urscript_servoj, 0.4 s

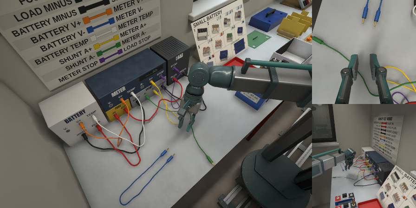R joints 52 89 83 83 22 -84 -76, 514 -456 91, 35 16 -92, 40 -92 -1, 23. Torso joints 680. Base. Camera 789 -233 700, -33 -51 -80, -79 61 -6
servoj([0.9076, 1.5571, 0.083, 0.083, 0.3836, -1.4700, -1.3340])
rq_move(194)
set_torso([0.680])
set_base([0.000, 0.000, 0.0000])

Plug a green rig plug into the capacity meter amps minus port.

servoj([0.8210, 1.5361, 0.074, 0.074, 0.3805, -1.6407, -1.8206])
set_base([0.000, 0.000, -0.0007])
